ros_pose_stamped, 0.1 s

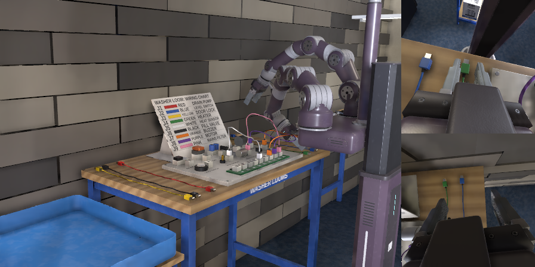R 654 -266 193, 53 4 -85, 10 -99 2, 86. L 262 -143 21, -78 -5 -62, -6 100 0, 30. Base. Camera -636 1673 479, 63 -75 -20, -76 -65 1
right_pose: {position: {x: 0.6538, y: -0.2658, z: 0.1931}, orientation: {x: -0.959, y: -0.051, z: -0.278, w: 0.006}}
right_gripper: {position: 0.0856}
left_pose: {position: {x: 0.2619, y: -0.1434, z: 0.0214}, orientation: {x: 0.027, y: -0.899, z: 0.012, w: 0.437}}
left_gripper: {position: 0.0302}
base: {forward: 0.0000, left: 0.0000, turn_left: 0.000}

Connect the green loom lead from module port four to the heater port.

right_pose: {position: {x: 0.6535, y: -0.2660, z: 0.1932}, orientation: {x: -0.959, y: -0.051, z: -0.279, w: 0.007}}
left_pose: {position: {x: 0.2615, y: -0.1427, z: 0.0089}, orientation: {x: 0.029, y: -0.899, z: 0.012, w: 0.437}}
base: {forward: 0.0000, left: -0.0002, turn_left: 0.000}
